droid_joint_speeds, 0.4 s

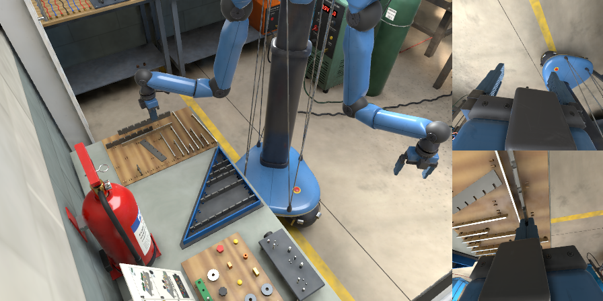R joints 78 5 103 0 -108 -28, 160 -592 76, 0 0 -100, -77 -64 0, 5. L joints 48 8 106 0 -114 -48, 343 503 112, 0 0 -100, 0 -100 0, 94. Torso joints 676. Base. Camera 1222 -51 1154, -64 -12 -76, -17 99 -2

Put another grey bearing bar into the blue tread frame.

[-0.45, -0.28, 0.39, 0.00, -0.10, 0.45, 1.00, 0.00, 0.00, 0.00, 0.00, 0.00, 0.00, 0.00, 0.000, 0.000, 0.000, 0.000]
